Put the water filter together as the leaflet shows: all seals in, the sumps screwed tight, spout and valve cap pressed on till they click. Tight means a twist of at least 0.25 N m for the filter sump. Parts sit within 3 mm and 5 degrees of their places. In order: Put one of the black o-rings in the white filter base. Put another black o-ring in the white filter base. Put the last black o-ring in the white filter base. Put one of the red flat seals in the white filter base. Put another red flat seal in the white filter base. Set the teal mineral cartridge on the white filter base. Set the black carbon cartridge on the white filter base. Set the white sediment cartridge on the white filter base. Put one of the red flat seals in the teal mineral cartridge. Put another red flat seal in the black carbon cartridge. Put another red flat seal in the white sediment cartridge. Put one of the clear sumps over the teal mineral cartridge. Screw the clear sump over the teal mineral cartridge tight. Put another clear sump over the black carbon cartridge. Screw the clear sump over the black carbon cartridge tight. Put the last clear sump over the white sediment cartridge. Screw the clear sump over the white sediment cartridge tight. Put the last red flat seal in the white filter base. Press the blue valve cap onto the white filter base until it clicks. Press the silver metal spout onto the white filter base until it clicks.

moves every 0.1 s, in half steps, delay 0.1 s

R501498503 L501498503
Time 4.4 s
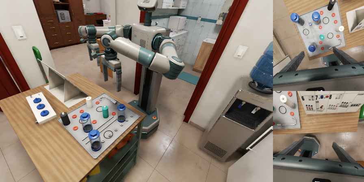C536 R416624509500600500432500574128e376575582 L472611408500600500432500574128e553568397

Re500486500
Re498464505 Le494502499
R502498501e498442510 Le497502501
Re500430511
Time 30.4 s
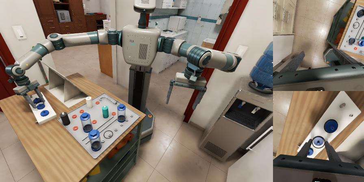C536 R337669414519598495525500597060e354578493 L568611372500600500402500522128e637563419

R504510500
R506506501
R508504501501500503500
R508504501501500512500
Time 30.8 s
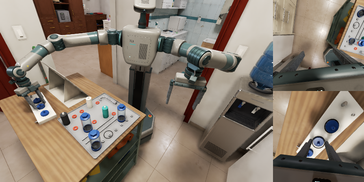C536 R338671413519598495525500597060e354579493 L568611372500600500402500522128e637563419

R504506502505500522500
R504506502507500527500
R502508501507500527500
R501508503506500520500
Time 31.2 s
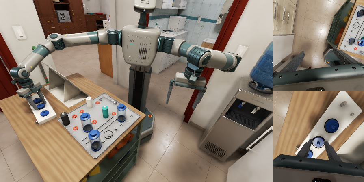C536 R338673413509600498525500597060e354577493 L568611372500600500402500522128e637563419

R501506503
R501504503
hold
hold
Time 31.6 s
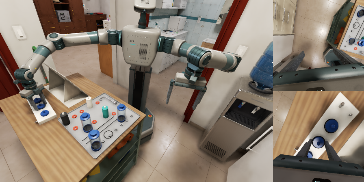C536 R338674413500600500525500597060e355577492 L568611372500600500402500522128e637563419

hold
R504498502500500500514
R504498502500500500512
hold
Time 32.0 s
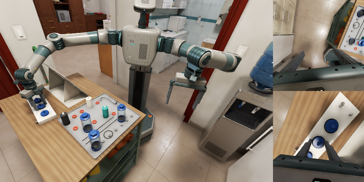C536 R338674413500600500525500597073e355577492 L568611372500600500402500522128e637563419

hold
R501494503
R501480503
R504462500
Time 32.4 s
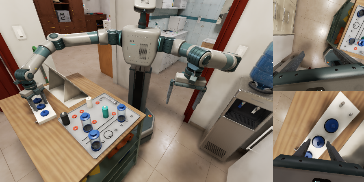C536 R339674413500600501525499597072e355577492 L568611372500600500402500522128e637563419

R530436492500498500500
R559418485500494500500
R588408476500492500500e501456492
R601410471500490500500e507456484
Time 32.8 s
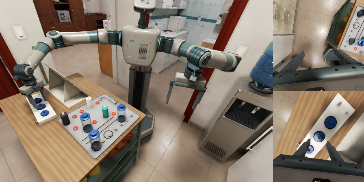C536 R346662411500600500522500597072e354571493 L568611372500600500402500522128e637563419

R605416466500490500500e512462468
R606422464500490500500e516468459
R611430462501490498500e521468454
R617436460501488498504
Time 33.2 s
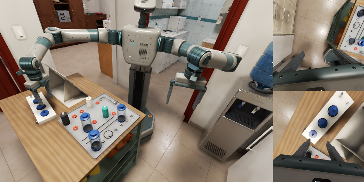C536 R364648405499600500517500599072e356564489 L568611372500600500402500522128e637563419

R621446460501488498500
R622456458500488500500
R625466456500490500497
R627478456500490500500
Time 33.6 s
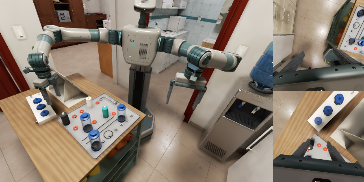C536 R385640398499600500510500600073e361560479 L568611372500600500402500522128e637563419

R632488456501490498500e552488418
R633494457501488498500
R633498457501488498500 L501498503
R635502458498488499500
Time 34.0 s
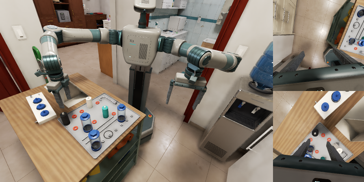C536 R405639391500600501504499600073e368559469 L569611372500600500402500522128e637563419

R633506459498490499504
R632508461498490499500
R628512459500490500497e582504421
R629516457500488500500
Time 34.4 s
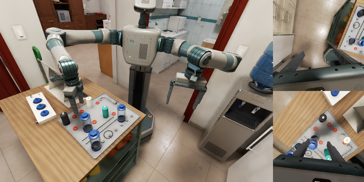C536 R431641383500600500497500600074e383559452 L569611372500600500402500522128e637563420

R627524456500490500500
R625532456498490499500
R620540458498490499500
R615550460498488499500
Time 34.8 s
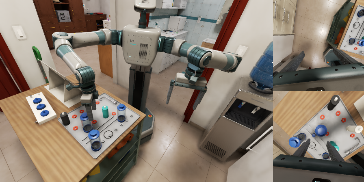C536 R450645376499600501492499600074e395561442 L569611372500600500402500522128e637563420

R603570467498490499500
R584590474498492499500
R556602483
R530602492
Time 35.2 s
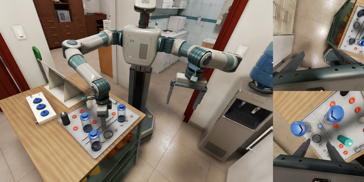C536 R468660370499600501486499599074e414572432 L569611372500600500402500522128e637563420

R510588498e528550491
R499568502e517540497
R499540502
R499520502
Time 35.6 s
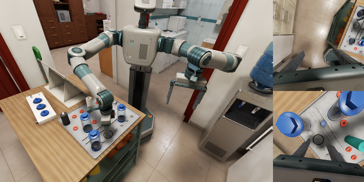C536 R470673369500600501486499599074e417579431 L569611372500600500402500522128e637563420

hold
hold
hold
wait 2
R497498503
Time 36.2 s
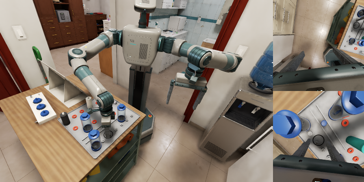C536 R470674369500600500486500599074e417580431 L569611372500600500402500522128e637563420

R494498504
hold
hold
hold
R501510503
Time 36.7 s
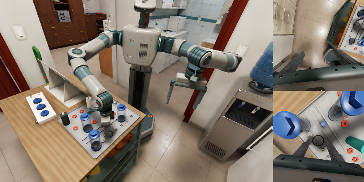C536 R469674369500600500486500599074e416580431 L569611372500600500402500522128e637563420

R503522503
R502534505
R502534505
R500526504
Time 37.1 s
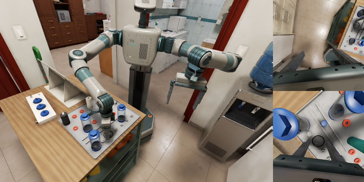C536 R469678369500600500486500599074e417582431 L569611372500600500402500522128e637563420

R500514504
hold
hold
hold
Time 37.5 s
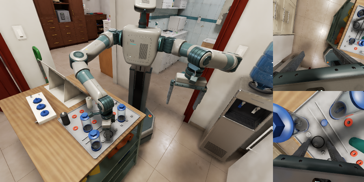C536 R470681370500600500486500599074e418584431 L569611372500600500402500522128e637563420

R499498502500500500479
hold
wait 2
R498496504
R498484504500500500493
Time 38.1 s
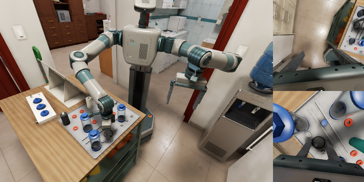C536 R470681369500600500486500599059e418584431 L569611372500600500402500522128e637563420

R499470502500500500504
R499452502
R499442502
R497446501
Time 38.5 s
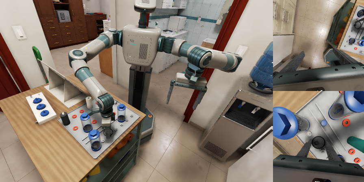C536 R470676369500600500485500599059e417582431 L569611372500600500402500522128e637563420

R497460501
R497478501
hold
R498496504
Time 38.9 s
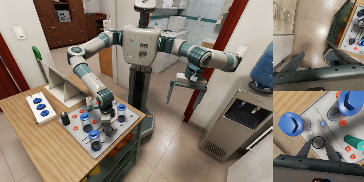C536 R470670369500600500485499599059e416577431 L569611372500600500402500522128e637563420

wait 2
R498482504
R498462504
R491428509
R482402516
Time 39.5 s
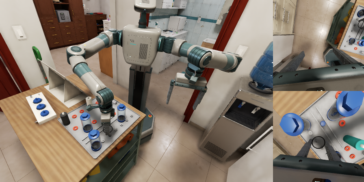C536 R469668369499600500485500599059e415576431 L569611372500600500402500522128e637563420

R463388529499500497500
R444390543502500496500
R422406557502500495500e411442552
R408424564502500495500
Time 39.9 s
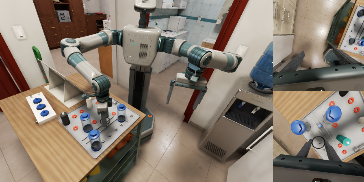C536 R463648374501600500485501599059e403563437 L569611372500600500402500522128e637563420

R395444567502500495500
R390456564502500495500
R384464562502500495500
R382470559502500495500
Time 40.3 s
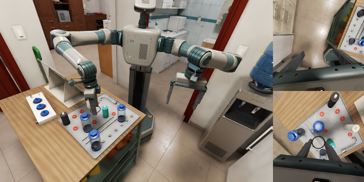C536 R446638384504600500485501599059e385558450 L569611372500600500402500522128e637563420

R377478554502500495500
R374486551502500495500e425502583
R372494545502500495500e433506582
R373498544502500495500e441508578
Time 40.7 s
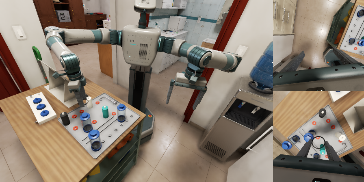C536 R427635392507600501485500599059e374558461 L569611372500600500402500522128e637563420

R373504539502500495500e447516575
R373510535502500495500e457516566
R372520526500500496500
R373530519500500496500
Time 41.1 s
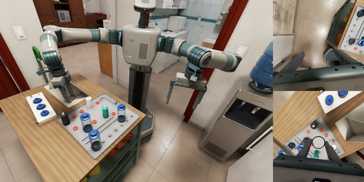C536 R405636398511599502485500599059e363560475 L569611372500600500402500522128e637563420

R376540512500500496500
R380550508502500496500
R384562505502500496500
R387568502500500496500
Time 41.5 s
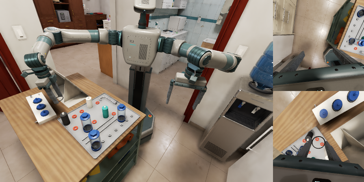C536 R381643401515599503485499599059e359566483 L568611372500600500402500522128e637563419

R393576498
R400578494499500497500e514542473
R411576493499500497500e521540459
R423570491
